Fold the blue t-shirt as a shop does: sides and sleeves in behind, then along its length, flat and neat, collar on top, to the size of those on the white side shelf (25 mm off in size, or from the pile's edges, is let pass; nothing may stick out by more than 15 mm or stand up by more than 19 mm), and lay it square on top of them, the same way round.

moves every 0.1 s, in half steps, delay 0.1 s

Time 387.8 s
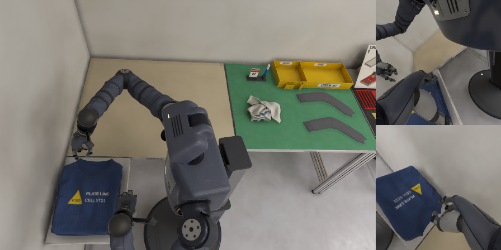C556 R418765389530595509409531473017t529545621i525608623m505545600r490535585l481533567e449731466 L469772327500600500503500400096t515512623i521394624m504394626r487393622l472395602e487747230

Rt491467496l492560514
Rm500512499l498538494
Rr500507499l501514493
Rl502507496
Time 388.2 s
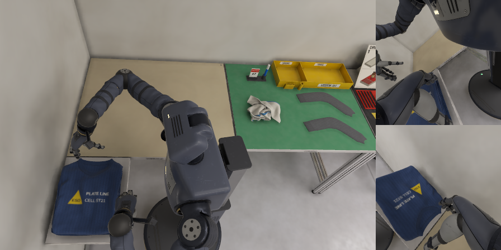C556 R418765389530595509409531473096t515490624i521606624m504604626r488603622l471597606e449731466 L469772327500600500503500400096t515512623i521394624m504394626r487393622l472395602e487747230

Rl501504498
hold
hold
hold
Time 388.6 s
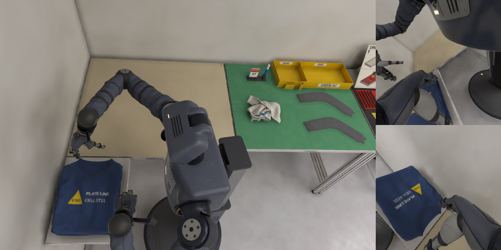C556 R418765389530595509409531473096t515488623i521606624m504606625r488607622l472603603e449731466 L469772327500600500503500400096t515512623i521394624m504394626r487393622l472395602e487747230

hold
hold
hold
hold
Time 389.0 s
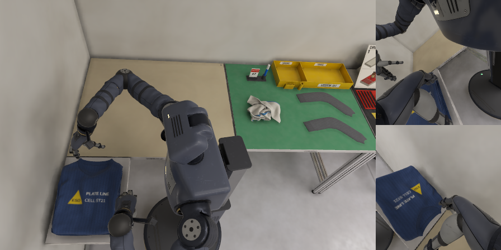C556 R418765389530595509409531473096t515488623i521606624m504606625r488607622l472604602e449731466 L469772327500600500503500400096t515512623i521394624m504394626r487393622l472395602e487747230

hold
hold
hold
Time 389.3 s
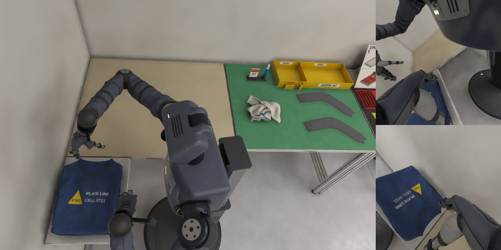C556 R418765389530595509409531473096t515488623i521606624m504606625r488607622l472604602e449731466 L469772327500600500503500400096t515512623i521394624m504394626r487393622l472395602e487747230

hold
hold
hold
hold
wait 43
done
